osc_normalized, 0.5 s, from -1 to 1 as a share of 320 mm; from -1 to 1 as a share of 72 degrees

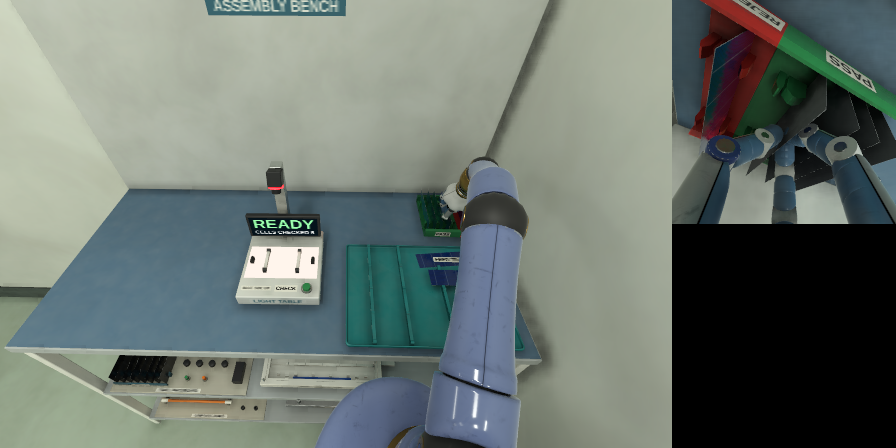R 745 -211 55, 40 2 -92, 3 100 3, 1, tips 0 -10 148, 8 5 147, -6 4 147. Base. Head 0 46. Camera 21 151 737, 70 0 -72, 0 -100 0

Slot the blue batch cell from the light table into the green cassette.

[0.000, 0.000, 0.000, 0.000, 0.000, 0.000, 0.79, 0.000, -0.017, -0.003, 0.020, 0.013, -0.001, -0.027, 0.015, -0.001, 0.000, 0.000, 0.000, 0.000, 0.000]
